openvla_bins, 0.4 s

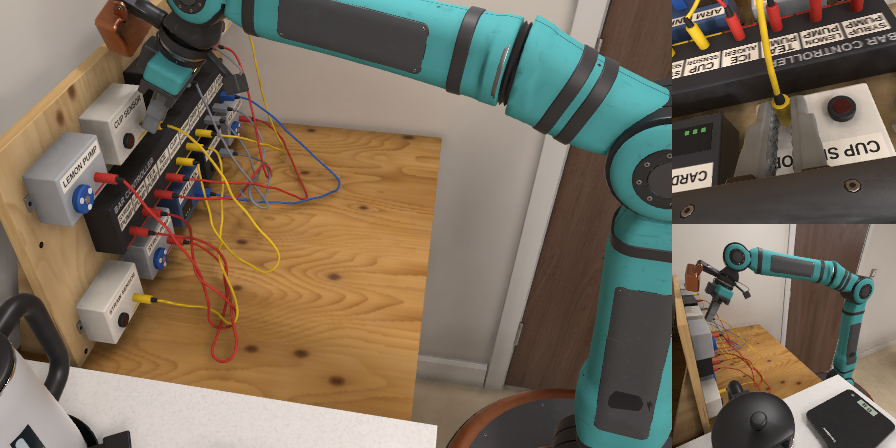R -258 -148 888, -47 61 63, -18 64 -75, 12. Camera 738, -1 -76 -65

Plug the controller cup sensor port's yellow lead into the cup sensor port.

123 127 129 128 128 128 0
